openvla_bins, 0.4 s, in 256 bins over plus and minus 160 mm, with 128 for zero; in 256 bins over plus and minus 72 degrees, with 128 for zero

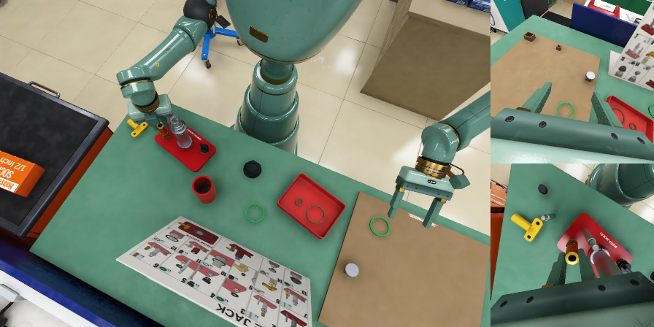R -266 -119 865, -1 37 93, 97 -22 9, 23. L 411 136 690, -21 93 29, -96 -25 9, 76. Base. Camera 853, 1 -37 -93

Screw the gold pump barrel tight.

128 128 131 128 128 128 0 128 128 128 128 128 128 177 128 128 128
